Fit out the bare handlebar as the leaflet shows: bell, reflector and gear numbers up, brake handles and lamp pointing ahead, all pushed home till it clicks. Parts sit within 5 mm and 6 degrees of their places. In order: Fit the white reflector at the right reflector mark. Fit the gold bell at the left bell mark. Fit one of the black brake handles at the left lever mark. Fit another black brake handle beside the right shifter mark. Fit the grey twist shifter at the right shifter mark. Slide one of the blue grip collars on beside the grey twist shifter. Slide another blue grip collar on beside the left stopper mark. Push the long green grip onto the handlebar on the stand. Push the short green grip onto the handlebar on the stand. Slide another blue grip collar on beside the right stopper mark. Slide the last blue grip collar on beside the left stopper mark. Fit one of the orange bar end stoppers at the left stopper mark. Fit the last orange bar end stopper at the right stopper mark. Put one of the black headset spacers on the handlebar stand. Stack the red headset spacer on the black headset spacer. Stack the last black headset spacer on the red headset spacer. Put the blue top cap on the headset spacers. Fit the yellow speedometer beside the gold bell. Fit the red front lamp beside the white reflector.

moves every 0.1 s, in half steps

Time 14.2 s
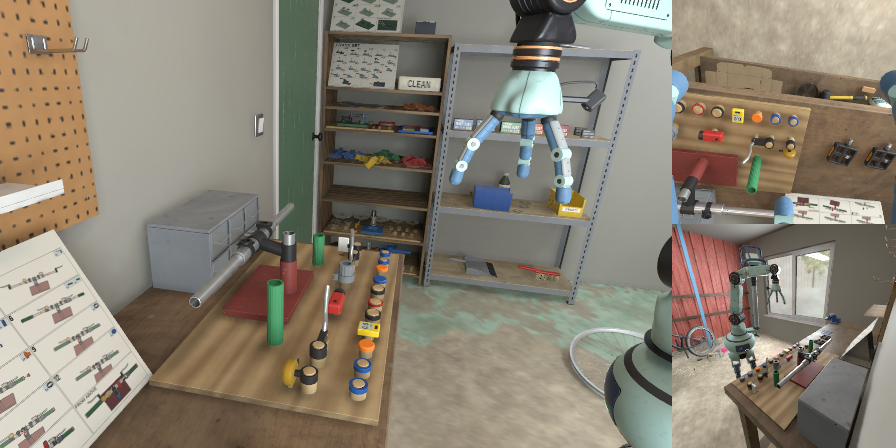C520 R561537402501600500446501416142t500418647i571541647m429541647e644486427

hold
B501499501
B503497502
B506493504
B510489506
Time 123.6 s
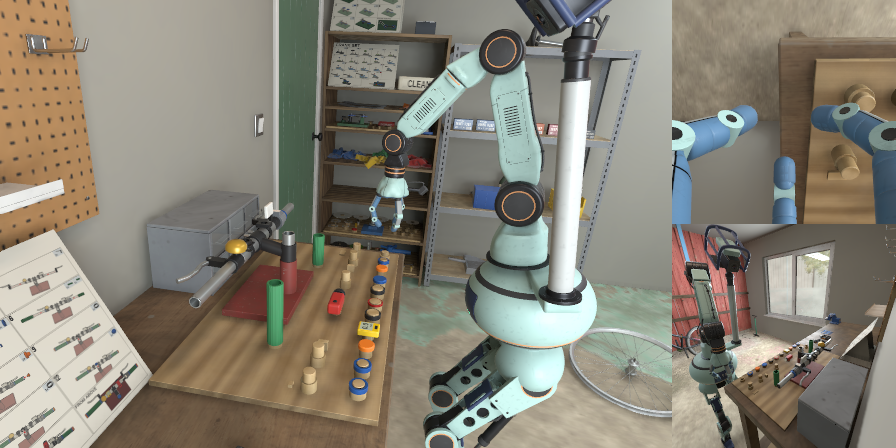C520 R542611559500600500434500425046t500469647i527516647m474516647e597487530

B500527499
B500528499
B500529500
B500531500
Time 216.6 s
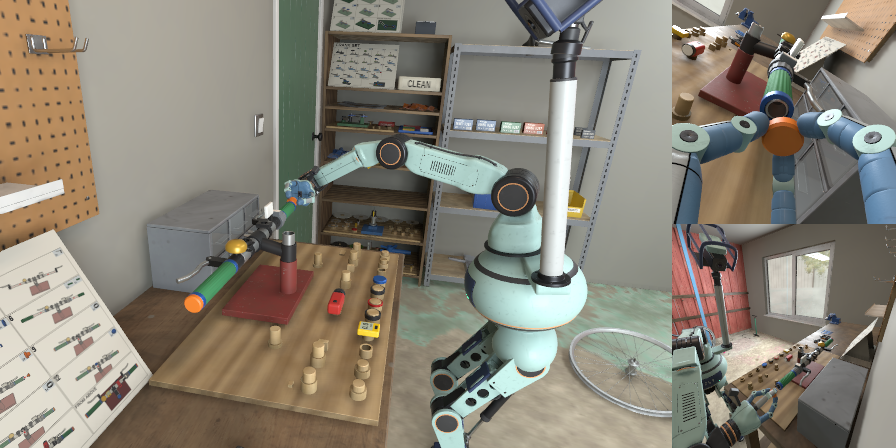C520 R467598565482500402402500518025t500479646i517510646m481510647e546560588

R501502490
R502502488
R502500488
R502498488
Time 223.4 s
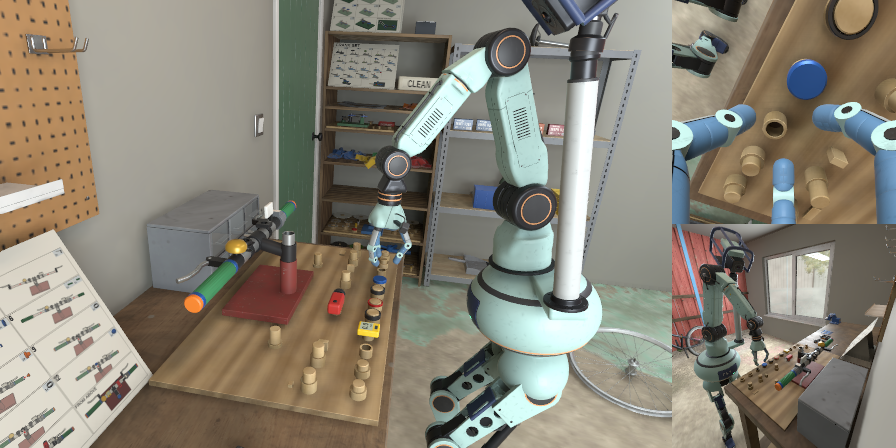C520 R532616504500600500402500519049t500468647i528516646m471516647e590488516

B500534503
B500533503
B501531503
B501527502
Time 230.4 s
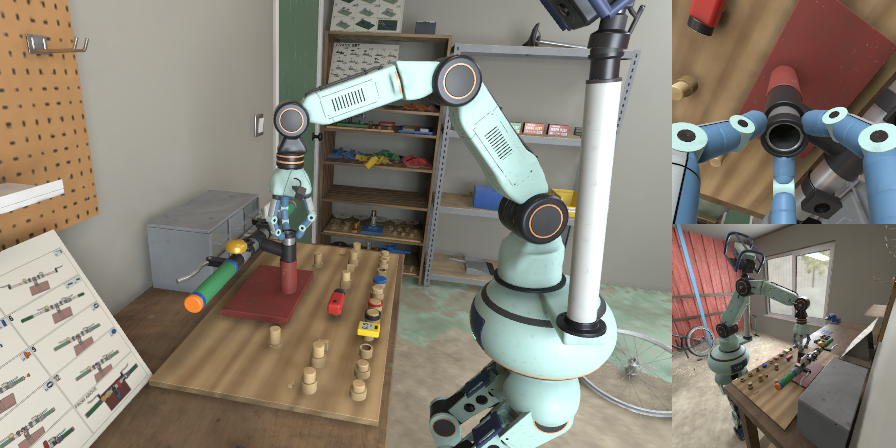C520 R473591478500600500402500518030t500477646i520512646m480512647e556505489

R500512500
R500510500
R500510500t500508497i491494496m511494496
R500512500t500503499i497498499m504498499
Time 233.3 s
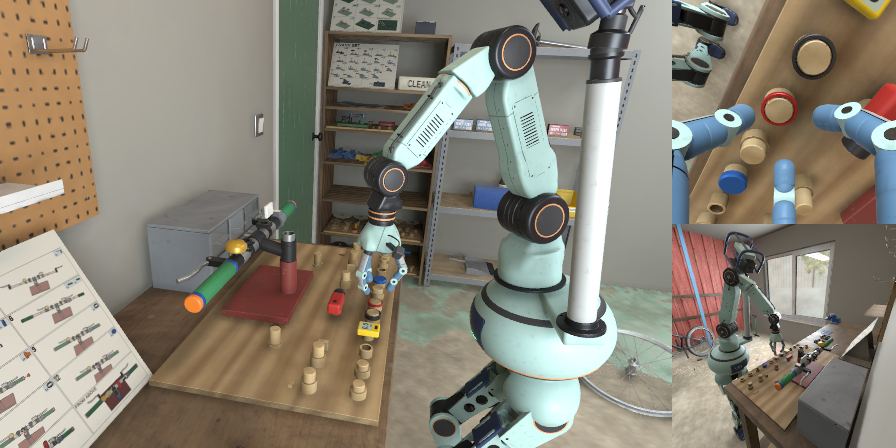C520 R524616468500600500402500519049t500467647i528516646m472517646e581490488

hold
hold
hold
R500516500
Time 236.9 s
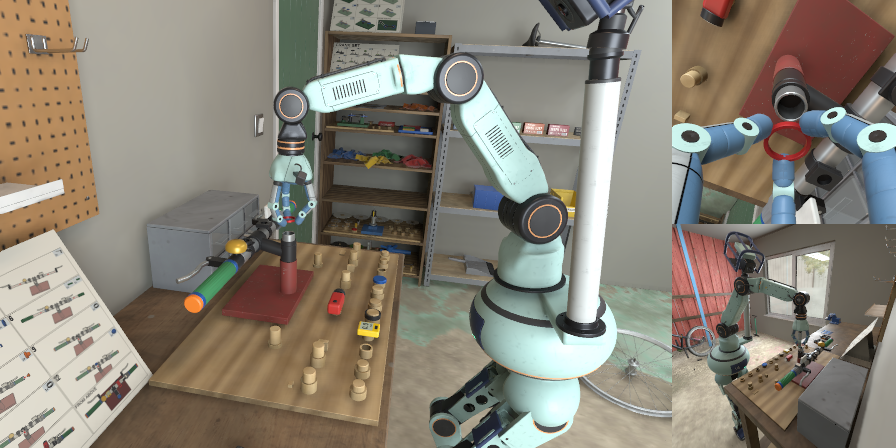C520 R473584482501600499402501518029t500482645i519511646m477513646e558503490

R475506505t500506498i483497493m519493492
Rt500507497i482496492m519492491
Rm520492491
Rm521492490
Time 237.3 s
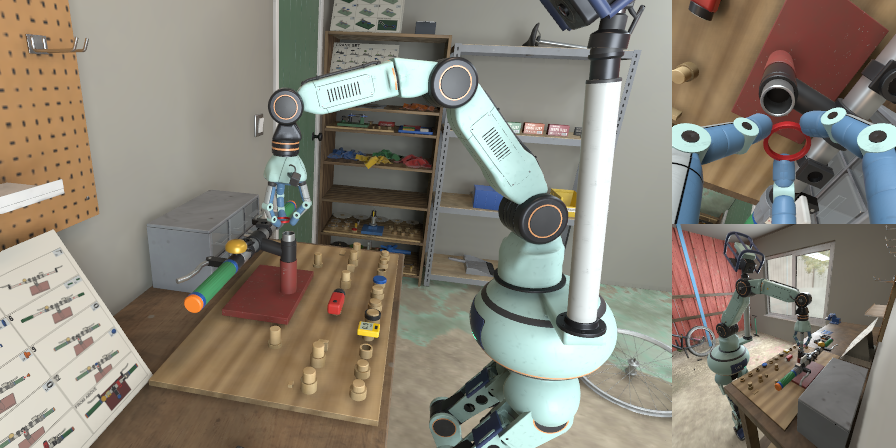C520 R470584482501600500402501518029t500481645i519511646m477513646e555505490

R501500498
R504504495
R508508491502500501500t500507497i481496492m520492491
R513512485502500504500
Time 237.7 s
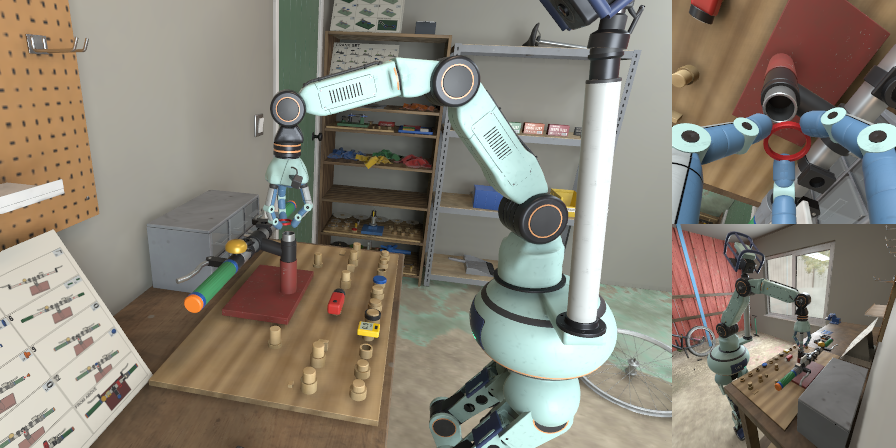C520 R471585481500600500402500519029t500481645i519511646m477513646e556505490

R514514480
R513512482500500503500
R510510488
hold
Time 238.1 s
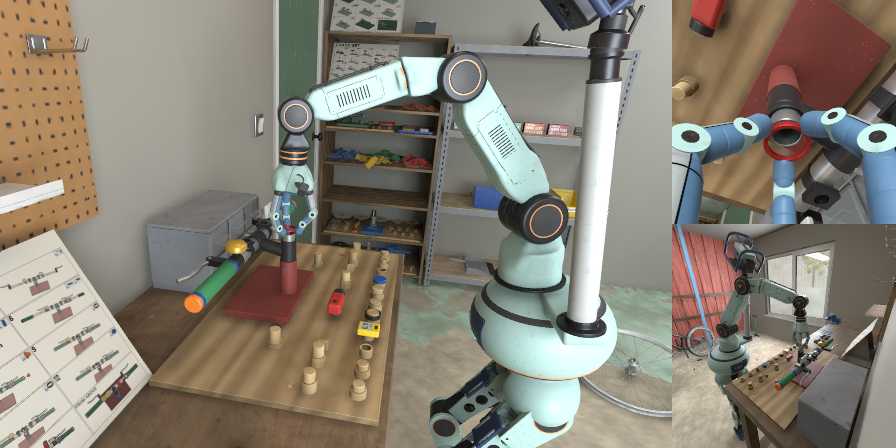C520 R474588478498600501402498518029t500481645i519511646m477513646e559503489

Rt500506498i481497492
R500500500
hold
hold
R500502500t500503499i485498494m517495493
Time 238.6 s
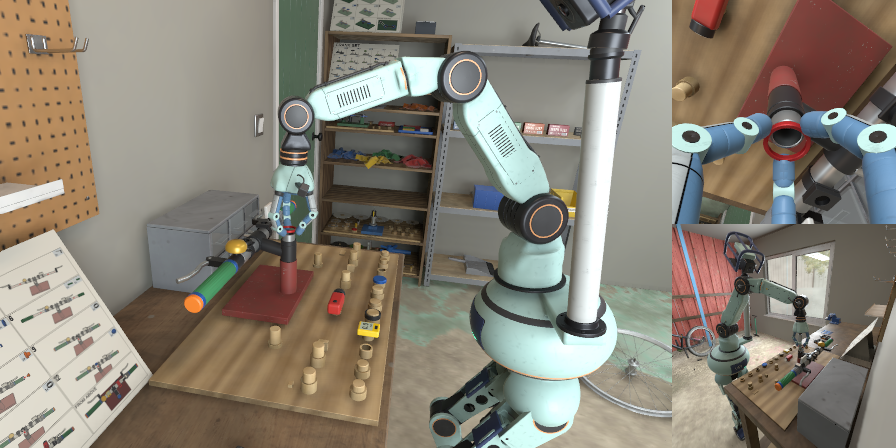C520 R474588478498600501402498518029t500481646i519512646m477513646e559503489

R500504500
R500506500m519494492
R500510500m521493490
R500512500
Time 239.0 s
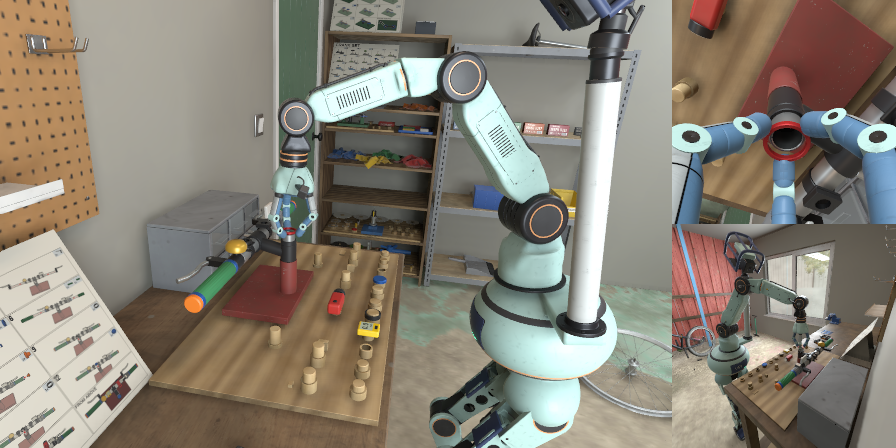C520 R474589478498600501402498518029t500481646i519511646m477513646e558503489

R500512500m519494491
R500510500m517495493
R500510500t500502499i489497496m513496495
R500510500t500501500i496499499m505499499
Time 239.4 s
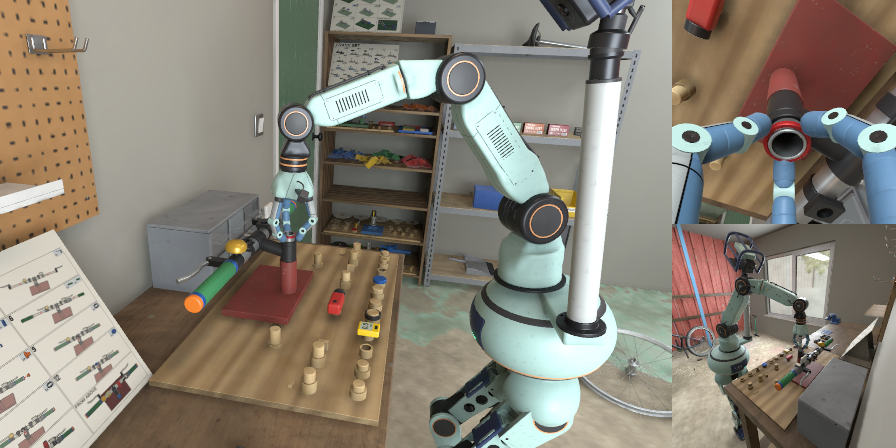C520 R474592478498600501402498518030t500481646i519512646m477514646e558503489

R500510500t500499500i501501500m499500500
R500508500t500497500i502502500m498501500
Rt500495500i504503500m496502500
R500502500t500488500i508505500m493505500
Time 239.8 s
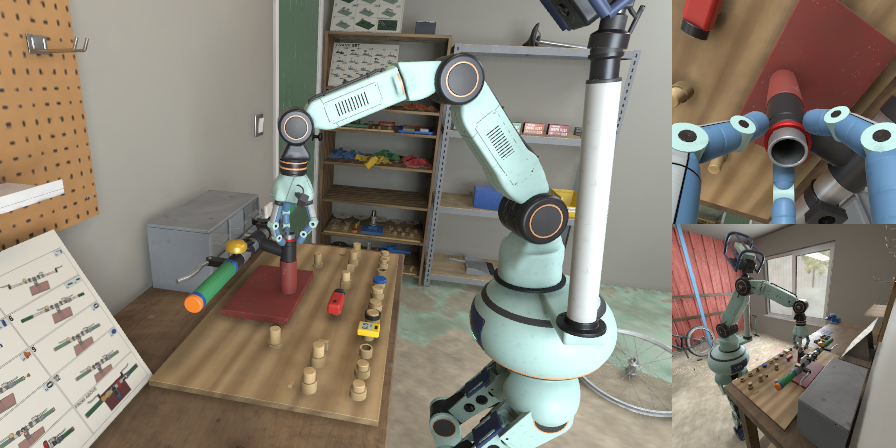C520 R474593478498600501402498518035t500478646i522513646m474515646e557504489

Ri506504500m494504500
Ri504502500m499501500
Rm502499500
hold
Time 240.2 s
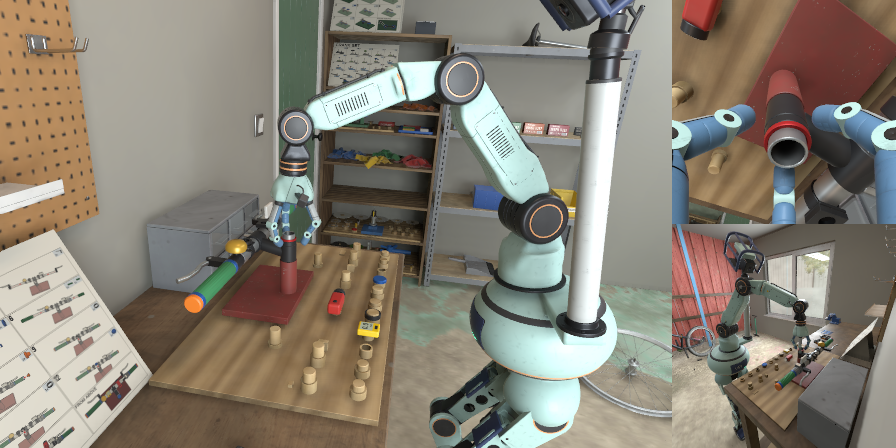C520 R474594478498600501402498518050t500468646i528516646m470517646e557504489

hold
R500496500
R501488498
R505472497500502500500
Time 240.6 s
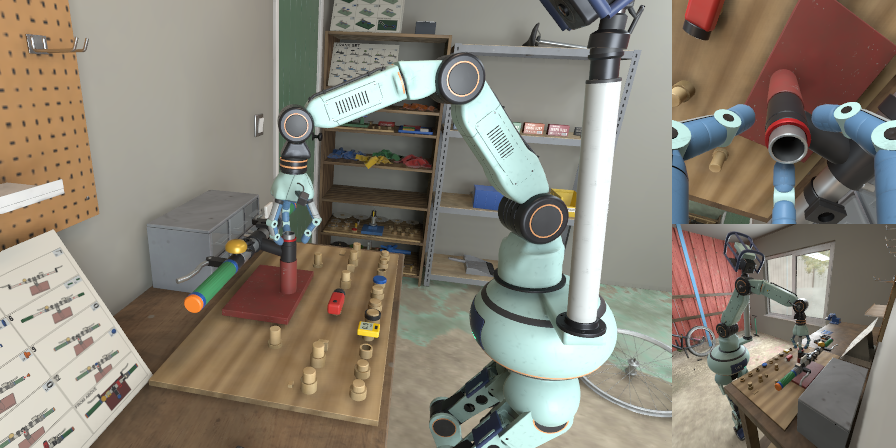C520 R474592477498600501402498519049t500467646i528516646m472517646e558503489

R514458493500504500500
R538462483500508500500
R562476471500516500500
R581504461498522499500
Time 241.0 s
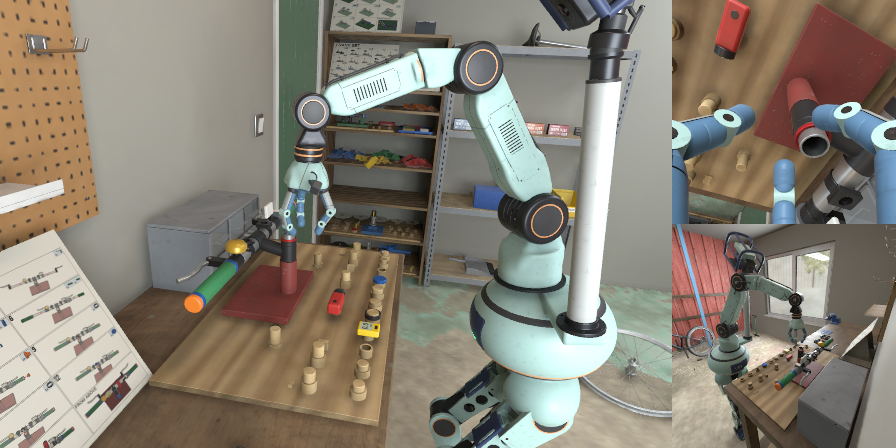C520 R484585473498600501404497528049t500467646i528516646m472517646e566498488

R590532456498524499500
R590552456498526499500
R588562459500528497500
R583568461498528496500
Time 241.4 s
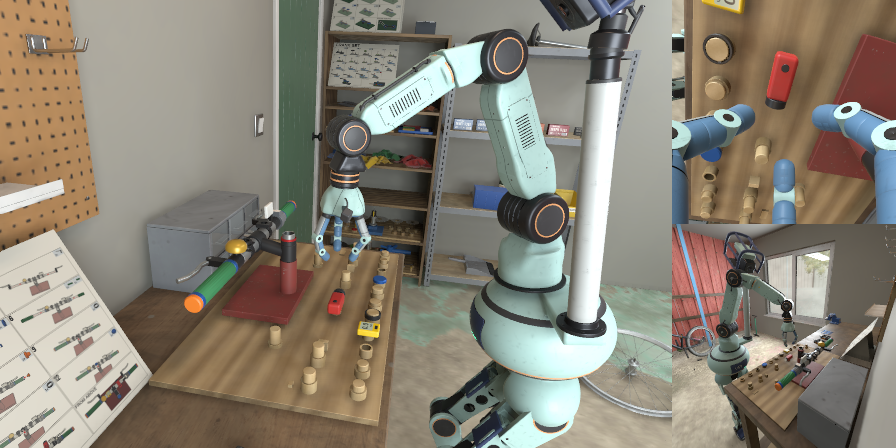C520 R504597463499600501412498547049t500467646i528516646m472517646e576492487

R578572461497526497500
R574576463498524499500
R567572468498524499500
R549556476498518499500
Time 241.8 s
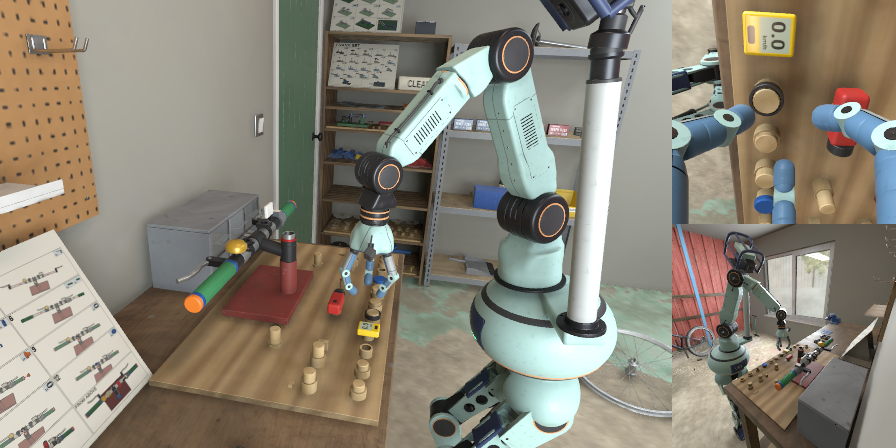C520 R518611456499600501421499561049t500467646i528516646m472517646e578492484

R531534485498510499500
R516518493498506499500
hold
hold
hold
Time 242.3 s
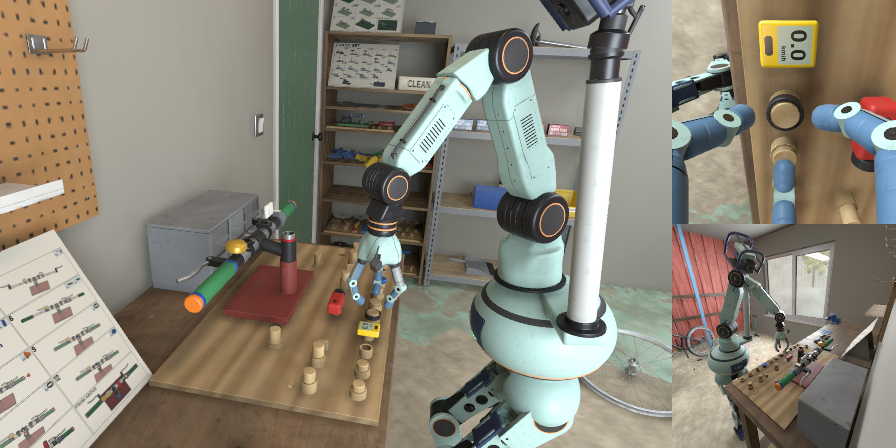C520 R522616454500600500424500565049t500467646i528516646m472517646e577492483

R498514499
R497530500
R497540500
R499540502t500504500i496498500m503498500
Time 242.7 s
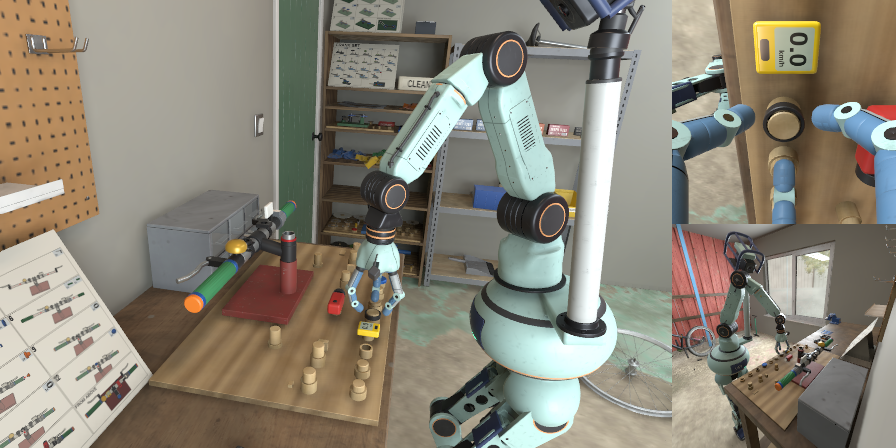C520 R522622454500600500424500565049t500467646i528516646m472517646e573494482

R502530501
R502516501m503498500
R500506500t500504500i496498500m503498500
Rt500504500i497498500m503498500
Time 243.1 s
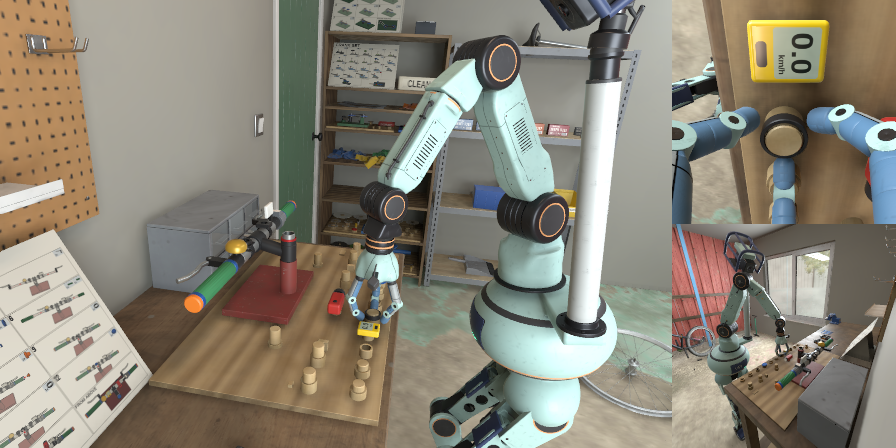C520 R522626454500600500424500565040t500472646i524514646m475515646e571496481

Ri497498500m503498500
Rt500504500i497498500m503498500
Rt500504500i497498500m503498500
Rt500499500i499499500m499500500
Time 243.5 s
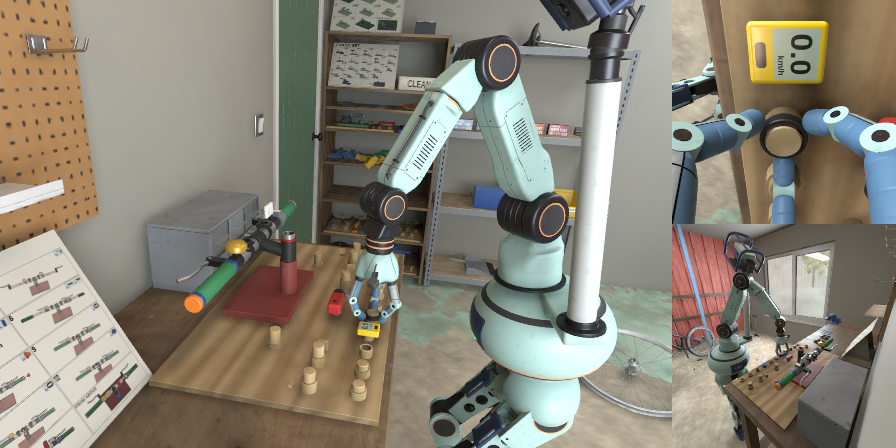C520 R522626454500600500424500565034t500476646i521512647m477513647e571496481

Rt500504498i494496497m507496497
Rt500510496i487492494m514492494
Rt500513495i484491492m517491492
R500498500t500510497i488494495m512493495
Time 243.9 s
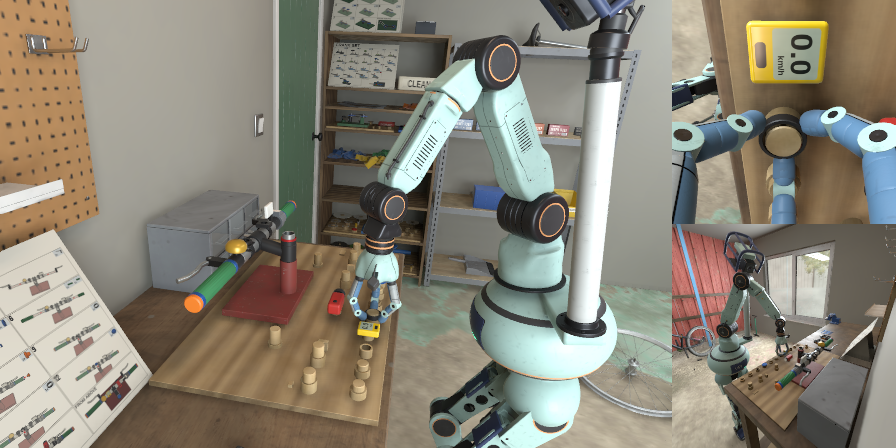C520 R522626454500600500424500565031t500477646i520511646m479512646e571496481

R500494500
R500486500
R496472502t500509496
R489456507
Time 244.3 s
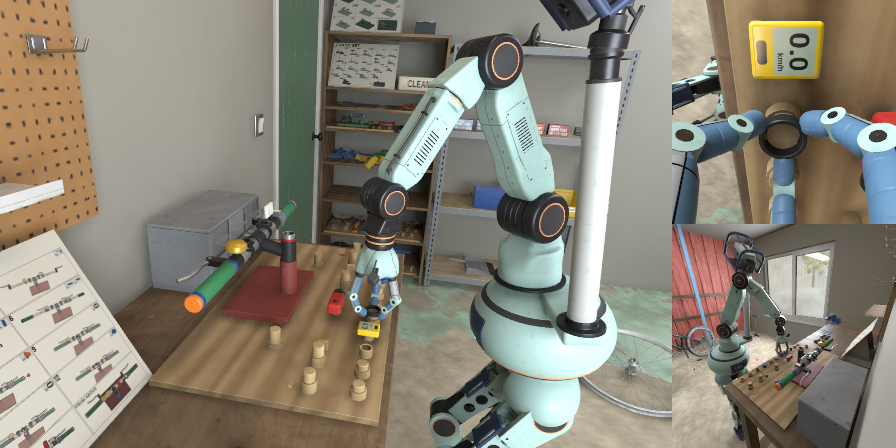C520 R522623454500600500424500565031t500477646i519511646m479512646e573494482

R473440516
R454424524
R440416533t500510496i488494494m513492494
R430414542t500511495i486493493m515490493
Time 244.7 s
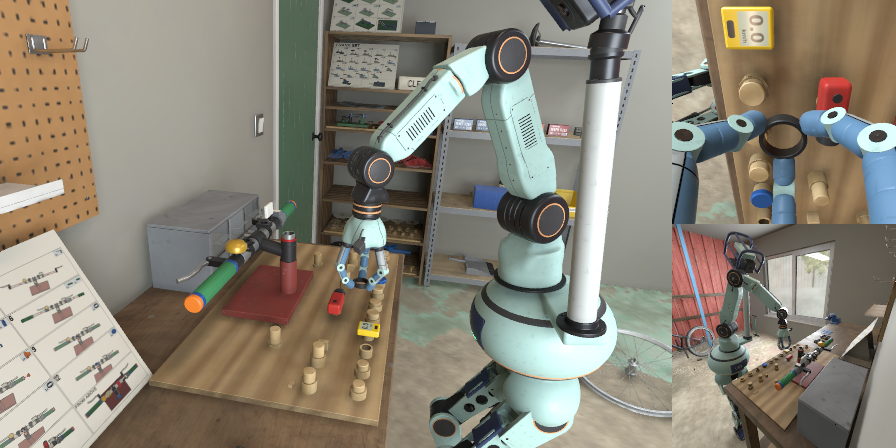C520 R512607459500600500424500565031t500477646i519511646m479512646e577492486

R423416547t500513494i484492492m517489491
R419418552i483492492m518489491
R416430555
R412440557
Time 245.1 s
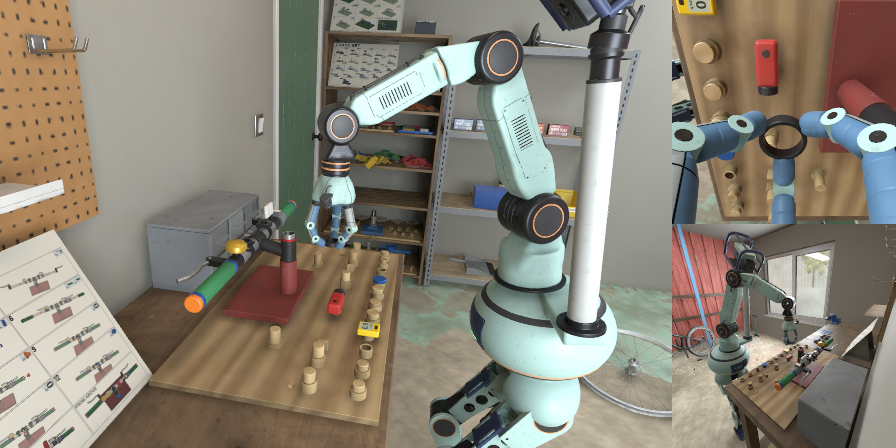C520 R495589471500600499424501565030t500477646i519511645m479512646e574493489

R407458557
R410476552
R428492538
R454500524
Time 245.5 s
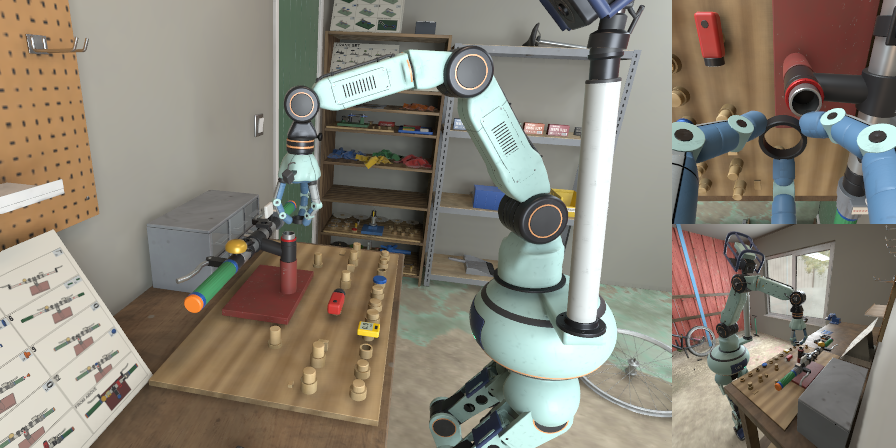C520 R478583481501600499424501565030t500477646i518511645m479512646e561501491

R478502510
Rt500508497i490495496m512492495
hold
R500500500502500501500
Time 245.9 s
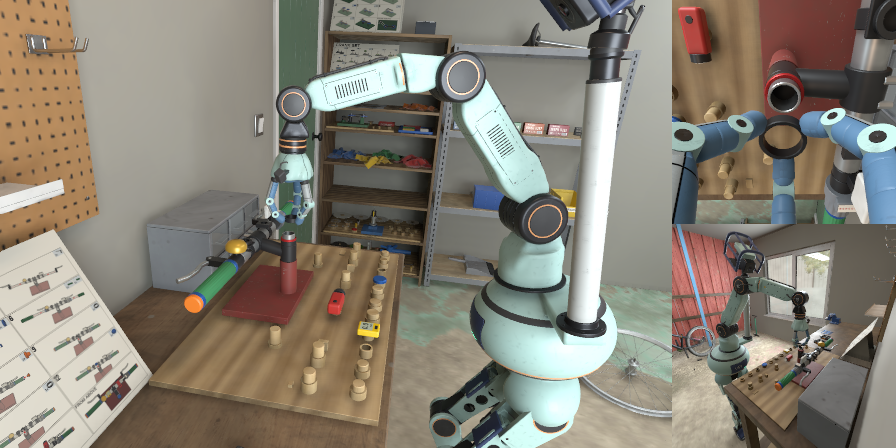C520 R474583483500600500424500565031t500477646i519511646m478512646e559502491

Rm513492494
R500502497
R500504494
R498508490
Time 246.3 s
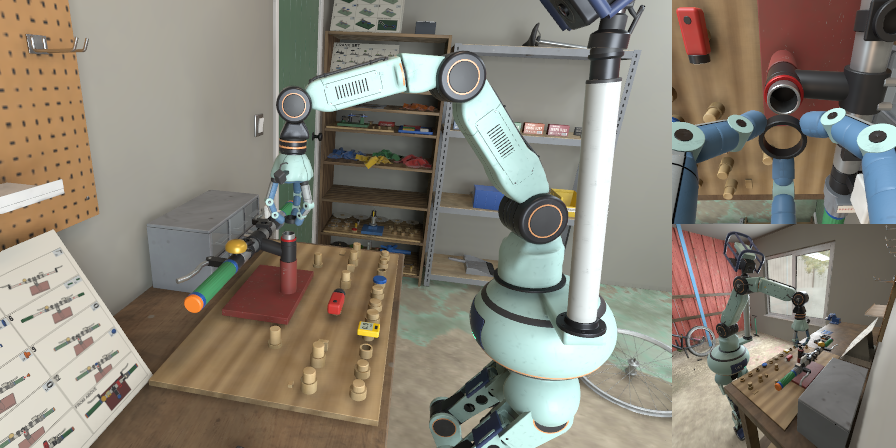C520 R474583482500600500424500565031t500477646i519511646m478512646e559502490

R496512486498500499500
R496516480
R496514480
R496510486
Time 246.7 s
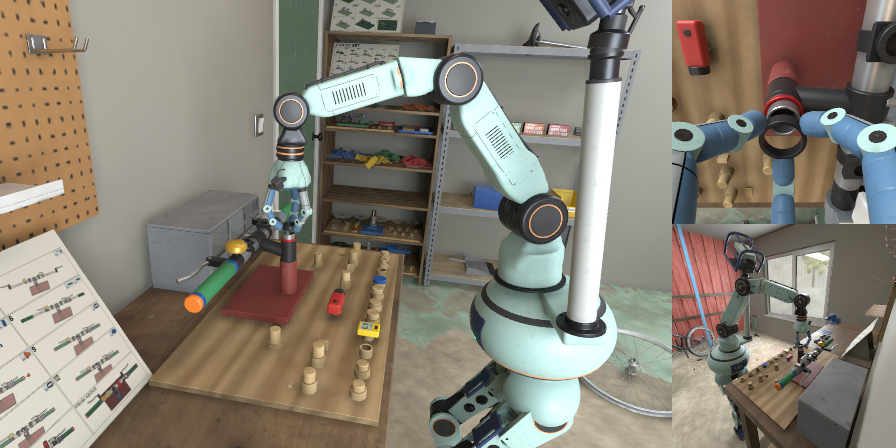C520 R473586479500600500424501565031t500477646i519511646m478512646e557504489

hold
hold
R500500500
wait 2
R500502500
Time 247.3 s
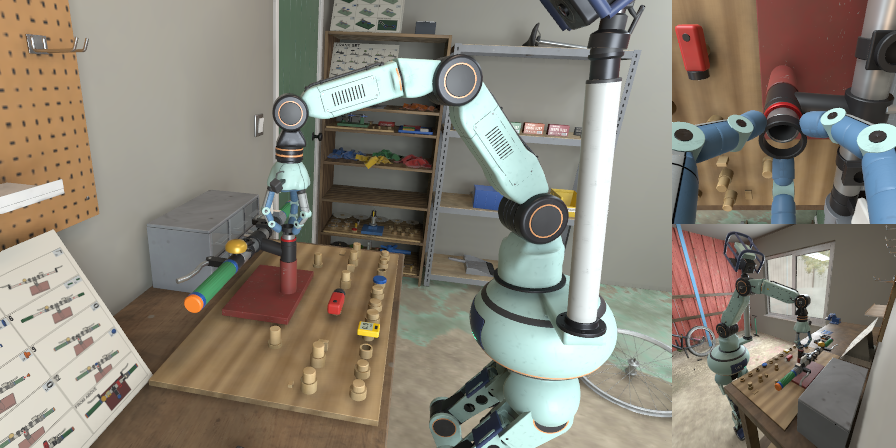C520 R472587478500600500424500565031t500477646i519511646m478512646e557504489

R500504500
R500506500
R500508500
R500510500
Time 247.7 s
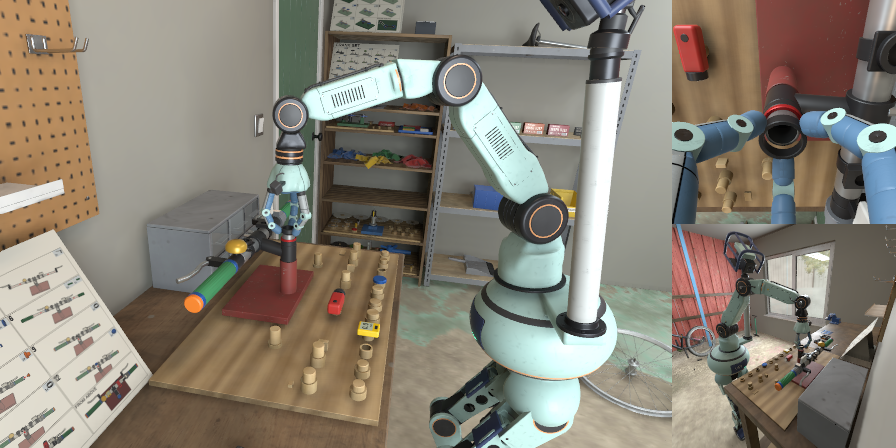C520 R472588478500600500424500565031t500477646i519511646m478512646e556504489

R500512500t500507498i492496497m510494496
R500512500t500502499i497499499m503498499
R500510500t500499500i501501500m499501500
R500506500t500497500i503502500m497502500
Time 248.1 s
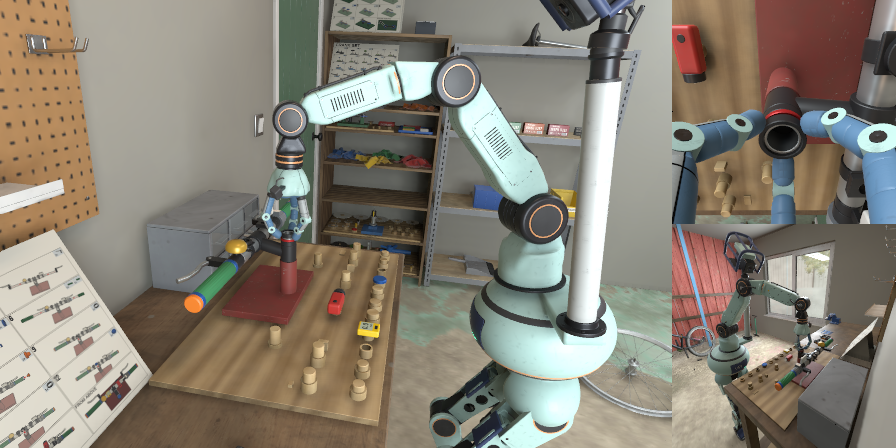C520 R473590478500600500424501565032t500476646i519512646m478512646e556505489

R500504500t500495500i504502500m496502500
Rt500493500i508504500m494504500
Rm496502500
hold
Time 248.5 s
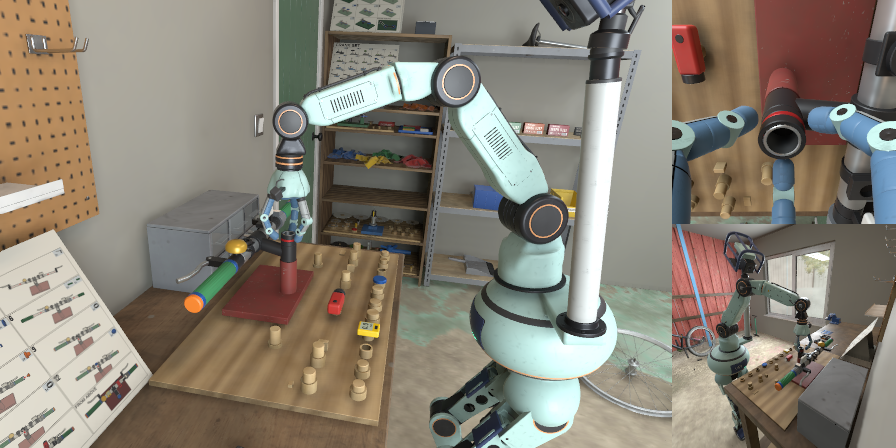C520 R473591478500600500424500565046t500469646i526515646m472516646e556505489

hold
R500496500
R502490501
R509476502499498502500
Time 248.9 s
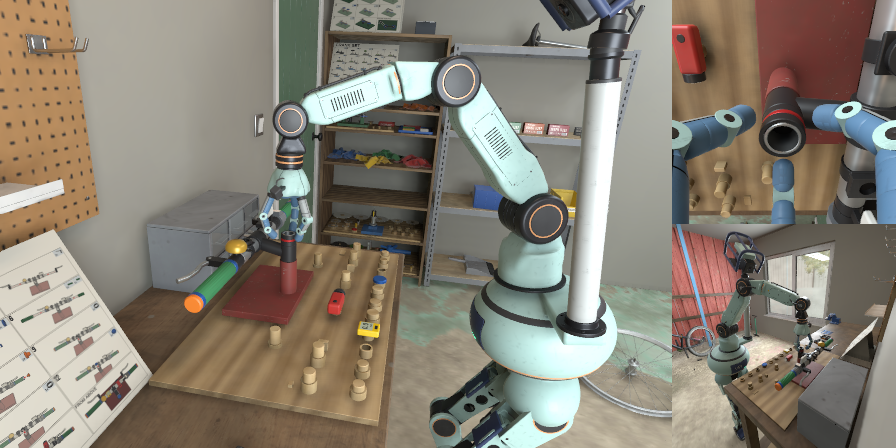C520 R473590478500600500424500565049t500468646i528516646m472516646e556505489

R522464505499494502500
R552466516500488500500
R580482524501484498500
R597508531501478498500
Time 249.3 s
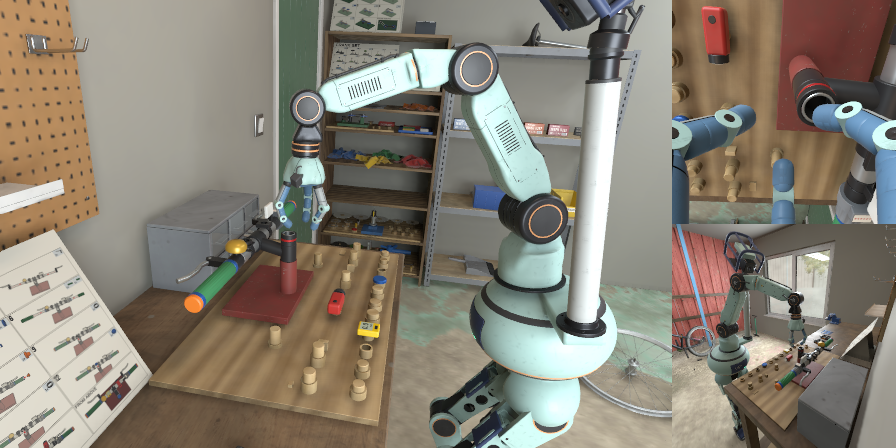C520 R483584481500600499419500559049t500468646i528516646m472516646e567497491

R606534533500474500500
R605556534500474500500
R599568535501474498500
R595576534501474498500
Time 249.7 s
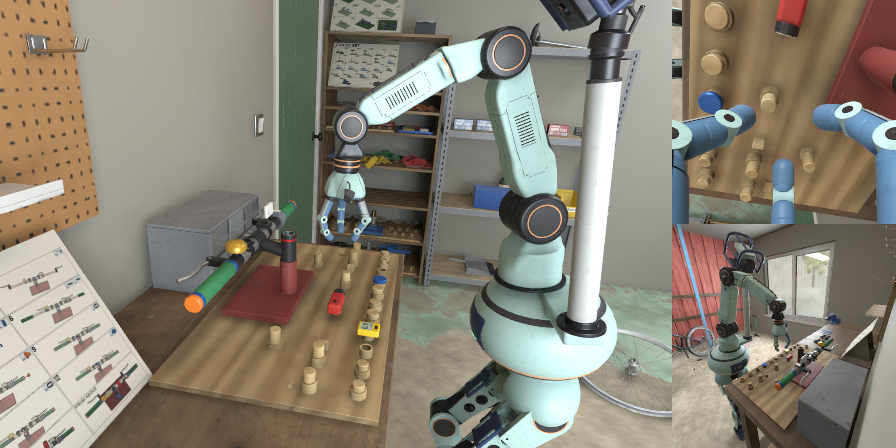C520 R503593488499600499410499544049t500468646i528516646m472516646e582489494

R588578533501474498500
R585580533501474498500
R578572532501476498500
R559554524501482498500
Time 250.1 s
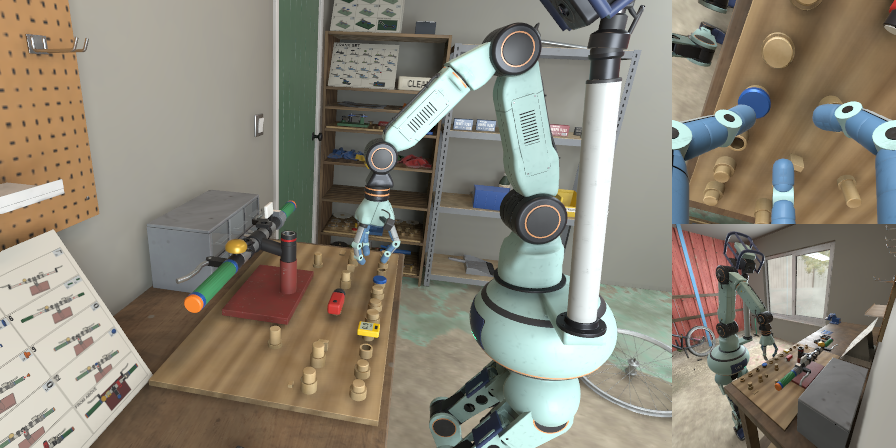C520 R525612496500600500403500523049t500468646i528516646m471516646e587488495

R538534514501490498500
R518516507500496500500
hold
hold
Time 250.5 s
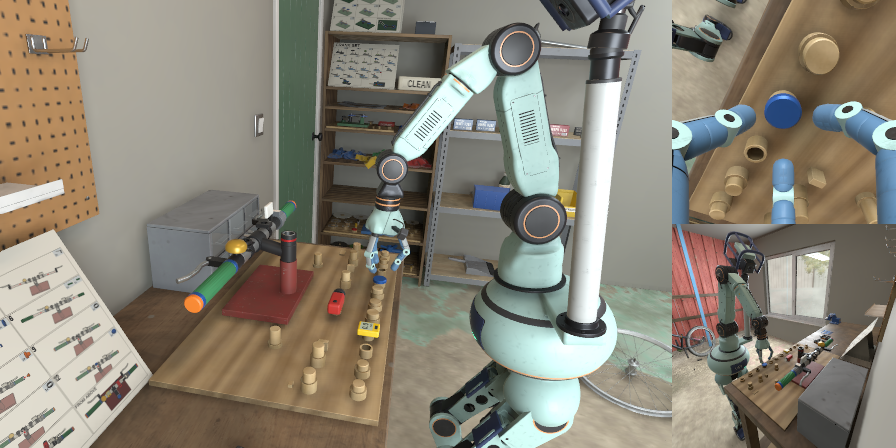C520 R530617498500600500402500518049t500468646i528516646m471516646e587488496

hold
R500516500
R500532500
R500540500
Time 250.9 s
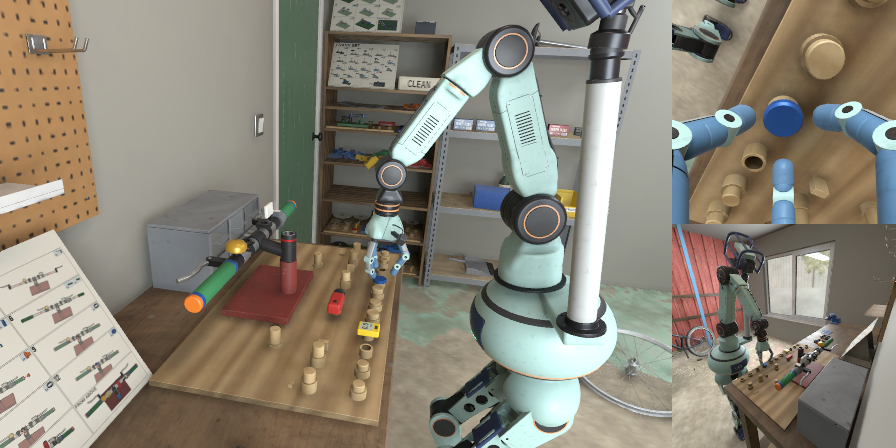C520 R530621498500600500402500518049t500468646i528516646m471516646e584489496

R500540500t500504500i497498500m504498500
R500530500
R500516500t500504500m504498500
R500506500t500504500i497498500m504498500
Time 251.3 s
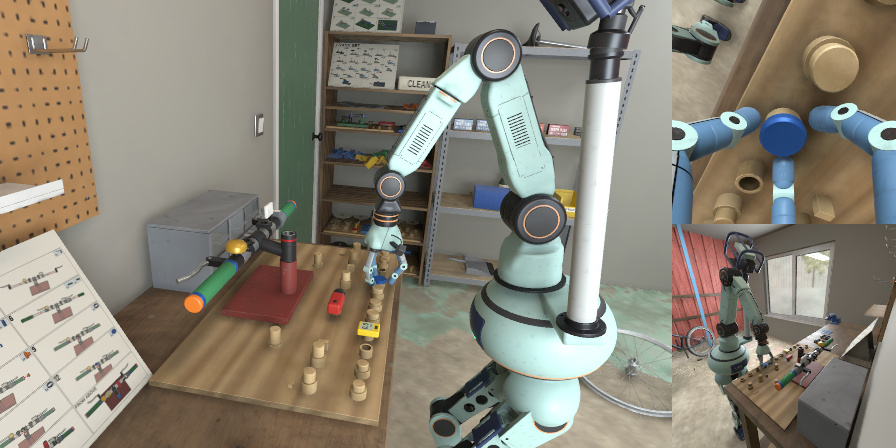C520 R530627498500600500402500518041t500472646i526515646m475514646e578491496

Rt500504500i497498500m504498500
Rt500504500i497498500m504498500
Rt500504500i497498500m504498500
Rt500504500i497498500m504498500
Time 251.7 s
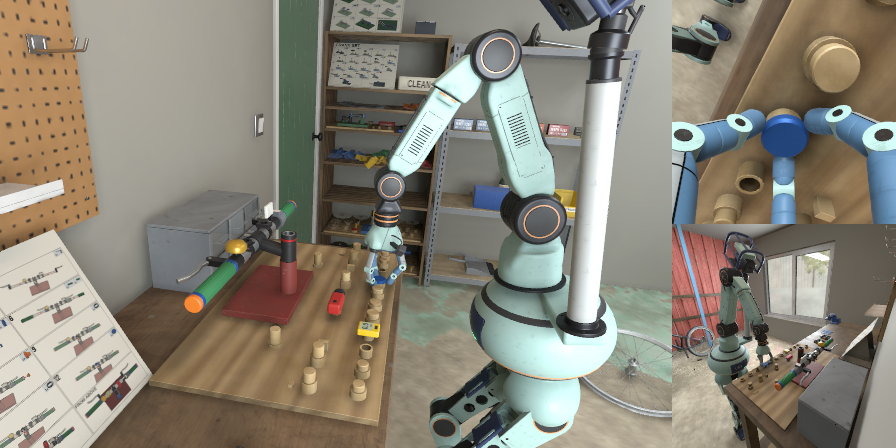C520 R530627498500600500402500518034t500476646i523513646m479512647e578491496

Rt500499500i497498500m500501500
Rt500503499i497498499m505497498
Rt500511495i487493494m514491493
R500500500t500516493i483491491m519488490
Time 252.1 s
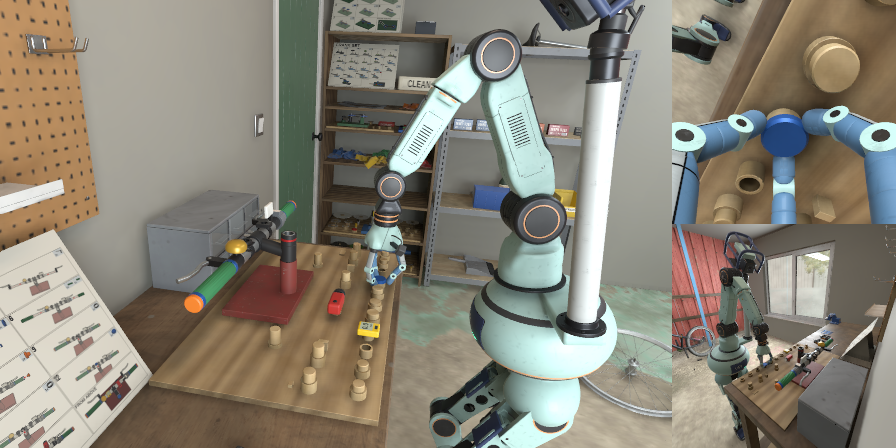C520 R530627498500600500402500518031t500477646i521512646m480512646e578491496

R500494500
R498486499t500514494i484491492m518490491
R493472496
R481456494
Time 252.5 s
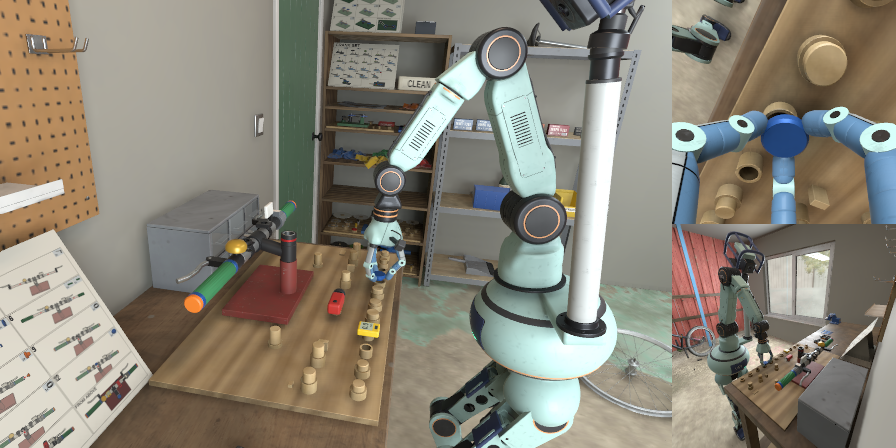C520 R529622497500600500402500518029t500478646i520512645m480511646e581490496

R462438489i484490492
R439424482
R424418478t500516493i482489490m520489489
R416414473t500518492i480487489m522487487
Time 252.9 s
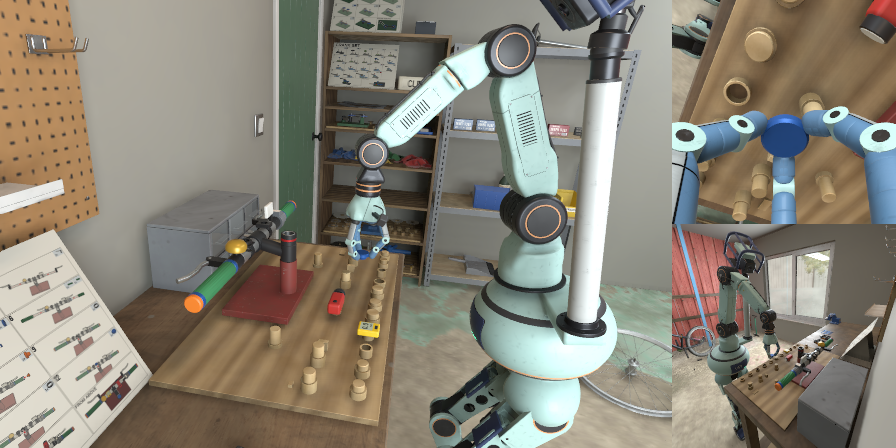C520 R515605493500600500402500518029t500478646i520512645m481511646e584489495

R413416470t500520491i477486487m524486486
R407420468
R403428469
R398436468t500519491
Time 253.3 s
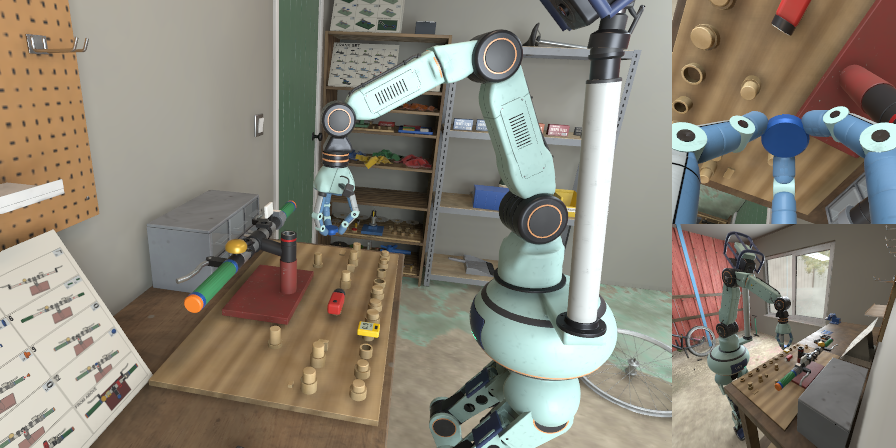C520 R494588486500600500402500518029t500478646i520512645m481511646e577492493

R396450471
R399466477
R422482486
R448494493
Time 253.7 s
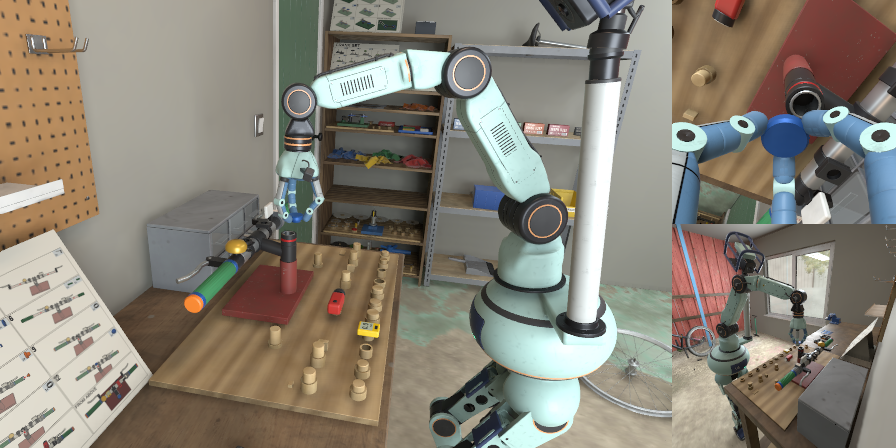C520 R475581482501600500402501518029t500478646i520512645m481511646e562500491

R476500498t500517492i480487489m521487488
R493502499t500513494i485490492m516490491
hold
hold
hold
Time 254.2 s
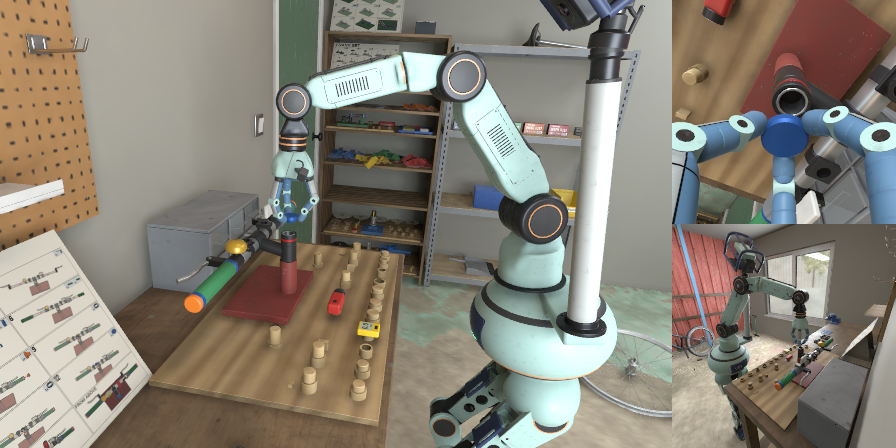C520 R474581482500600500402500518029t500478646i521512645m481511646e559502490

R498502499
hold
R498504496
R498506496
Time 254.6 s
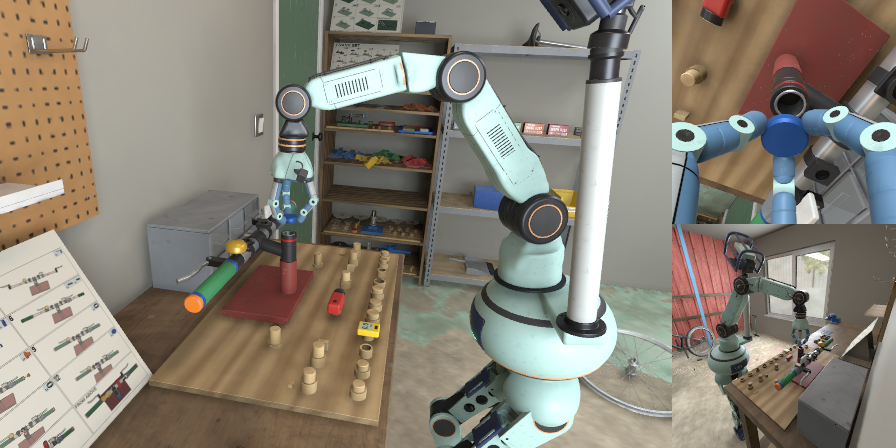C520 R473582481500600500402500518029t500478646i521511645m481511646e559503490

R500508494
R500510494
R500510494
R500508494
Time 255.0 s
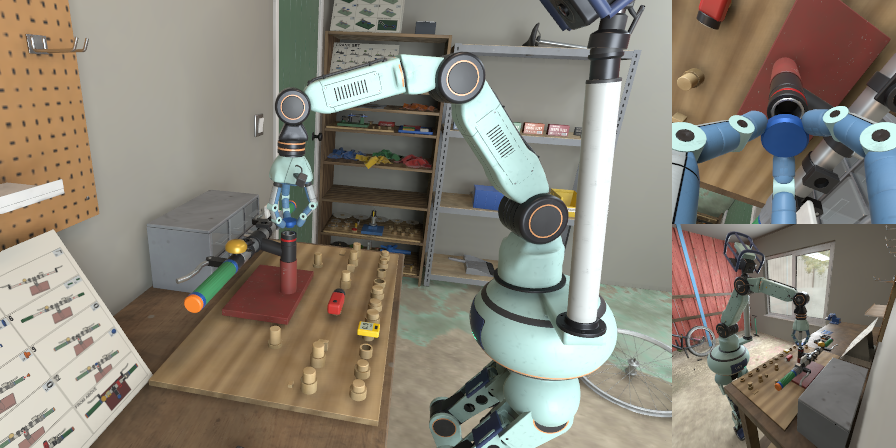C520 R473584480500600500402500518029t500478646i521511645m481511646e558503490

R498508493
R498510493498500499500
R500510494
R501508496
